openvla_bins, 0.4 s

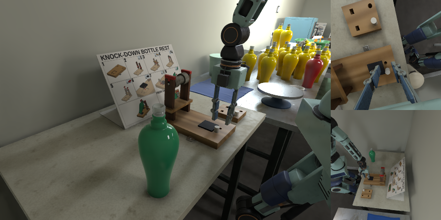R 205 23 724, -2 89 45, 77 30 -57, 40. Base. Camera 420, 2 -89 -45

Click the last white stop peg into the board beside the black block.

178 99 179 128 128 128 73 128 128 128
